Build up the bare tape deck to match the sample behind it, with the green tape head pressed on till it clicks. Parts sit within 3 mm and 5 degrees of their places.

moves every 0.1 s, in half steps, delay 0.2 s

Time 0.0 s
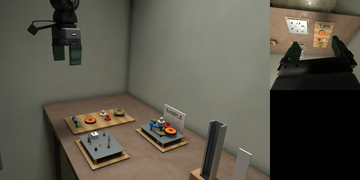C518 R444533422500600500426500567094e390455364

hold
B505500500
B517500500
B530500500
B533500500
B523500500
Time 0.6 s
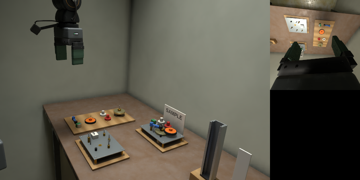C518 R448532427500600500426500567094e394455368

hold
hold
hold
hold
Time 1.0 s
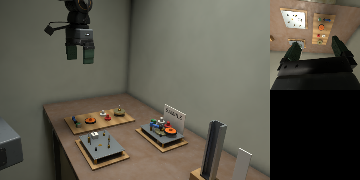C518 R452533431500600500426500567094e398455373

hold
hold
R506504496
R512508491500502500500
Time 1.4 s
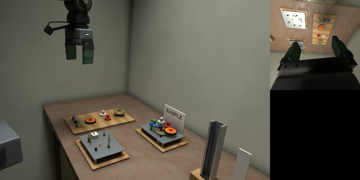C518 R452533431500600500426500567094e398455373

R521514484500504500500
R529522478500506500500
R539528473500508500500
R545532469500508500500
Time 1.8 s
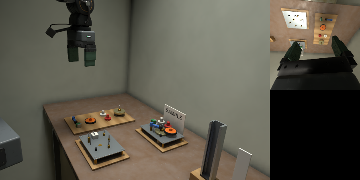C518 R455535429500600500427500568094e399455373

R551536463500510500500
R554538460500510500500
R557540459500510500500
R557540459499512497500
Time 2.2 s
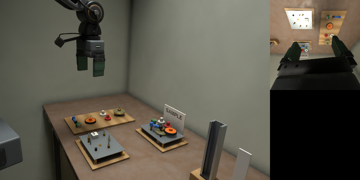C518 R467543421499600500432499574094e405457375

R559538459499512497500
R556538460500510500500
R552536461500510500500
R549534464501510498500
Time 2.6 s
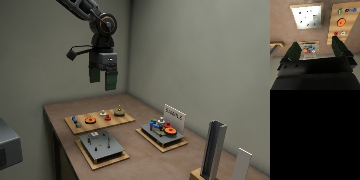C518 R477550413500600500438500578094e412459377

R540528470499508497500
R534522476498506499500
R525516483500504500500
R515510488500504500500
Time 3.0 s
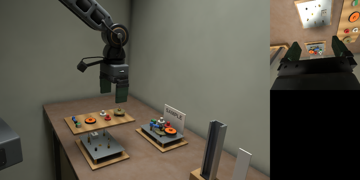C518 R487557406500600500443500582094e420462377

R506504496
hold
hold
hold
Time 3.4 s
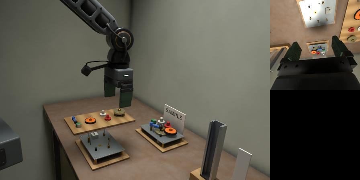C518 R490559404500600500445500583094e424463378

R501500504
R500502511500498500496
R499506521
R498510531500496500489
R498514542
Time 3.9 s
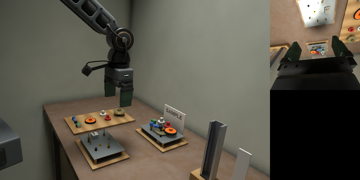C518 R490559406500600500444500583094e424464378

R499514551500496500494
R501516558500494500500
R501518564500494500493
R499520570502494501500
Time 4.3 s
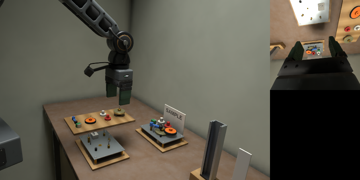C518 R489562415500600499442500581077e426466382

R497522575503492499494
R498522578501492498500
R499524582500492500494
R499524582500492500500
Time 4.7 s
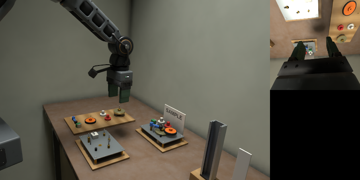C518 R489566430500600500438500578064e429470389

R499524582500492500493
R500522583502494501500
R499522582502494501494
R499522580503492499500
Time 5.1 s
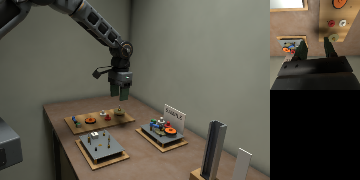C518 R489571448500600499433500574051e433478400

R497522573501492498494
R499526568500494500500
R498534561500494500497
R499540544502494501500
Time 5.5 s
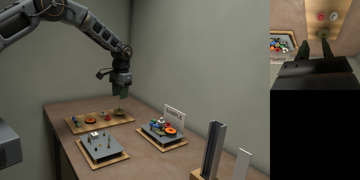C518 R488576464500600500429500571039e435488409

R500544530503494499500
R500540517501496498500
R500536513500496500500
R499524508
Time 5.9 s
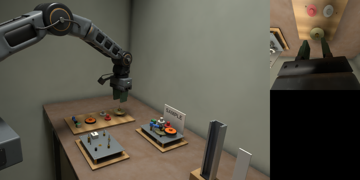C518 R488585473500600500427500568036e437498416

R501516504
hold
hold
hold
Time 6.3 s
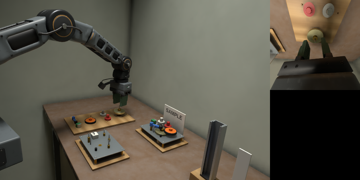C518 R488590475500600500426500567036e438502418

R500504500
R498508499500500500496
R498512499
R498516499500500500494
R500520500
